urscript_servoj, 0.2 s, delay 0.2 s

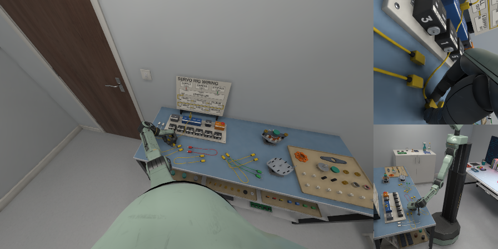R joints -19 36 49 -47 -102 59, 630 27 19, -46 -35 -82, 58 -82 2, 3, tips 19 40 149, 21 73 151, 8 52 86, -14 49 76. Torso joints 698. Base. Head -8 50. Camera 106 -10 854, 64 -9 -76, -13 -99 0
servoj([-0.3331, 0.6241, 0.8517, -0.8257, -1.7774, 1.0330])
rq_move(248)
set_thumb([0.019, 0.040, 0.149])
set_index([0.021, 0.073, 0.151])
set_middle([0.008, 0.052, 0.086])
set_ring([-0.014, 0.049, 0.076])
set_torso([0.698])
set_base([0.000, 0.000, 0.0000])
set_head([-0.1328, 0.8685])

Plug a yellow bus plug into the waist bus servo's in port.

servoj([-0.3951, 0.6873, 0.6241, -0.9615, -1.7034, 0.9151])
rq_move(255)
set_thumb([0.019, 0.043, 0.148])
set_index([0.021, 0.070, 0.150])
set_middle([0.008, 0.053, 0.086])
set_ring([-0.014, 0.049, 0.077])
set_base([0.000, 0.000, -0.0001])
set_head([-0.1307, 0.8692])
